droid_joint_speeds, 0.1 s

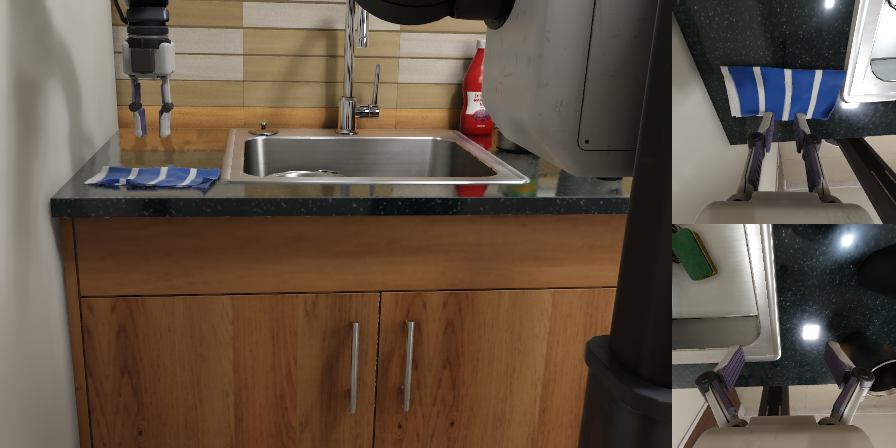R joints 119 -17 68 10 -50 8, 661 -97 259, 0 0 -100, 0 -100 0, 96. L joints 124 37 71 -26 -51 -22, 589 555 259, 0 0 -100, -12 -99 0, 26. Torso joints 739. Camera -614 392 469, 95 -11 -30, -11 -99 3

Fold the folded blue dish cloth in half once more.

[0.00, 0.00, 0.00, 0.00, 0.00, 0.00, 0.00, 0.00, -0.08, 0.31, -0.07, 0.27, -0.30, 1.00, 0.000]
